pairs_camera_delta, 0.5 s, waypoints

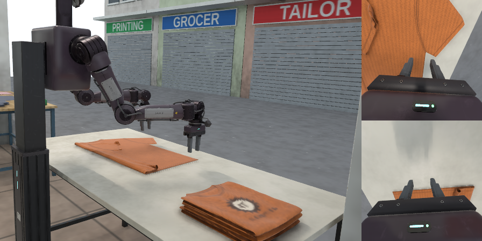R 63 142 1607, -5 98 18, -69 9 -72, 45. L -219 47 2037, 2 97 25, 69 -19 70, 45. Base. Camera 524, 5 -98 -18

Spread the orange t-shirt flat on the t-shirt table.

R: position x=+4 y=-16 z=+30 rotation rx=+0.0 ry=+0.0 rz=+0.1 grip=+3 | L: position x=+2 y=-14 z=+27 rotation rx=+4.3 ry=+7.3 rz=+4.6 | base forward=+0 left=+0 turn_left=+0.0
